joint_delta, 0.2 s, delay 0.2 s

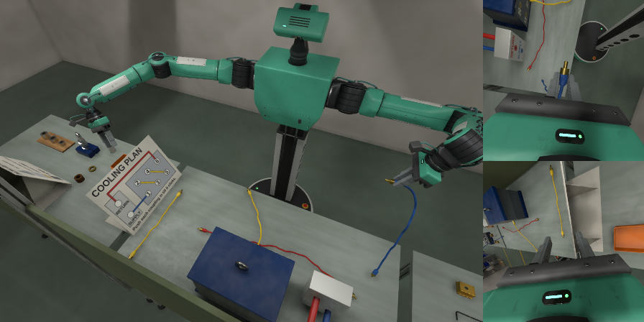R joints 106 73 -117 53 -46 82 -22, 591 -682 355, 25 49 -84, 0 -86 -50, 50. L joints 113 91 -90 110 119 -102 -61, 414 468 488, 1 -38 -92, -100 -3 0, 16. Torso joints 829. Base. Camera 1063 225 1138, -60 -30 -74, -43 90 -2

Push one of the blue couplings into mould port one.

L500500500500500499501484 B500500500
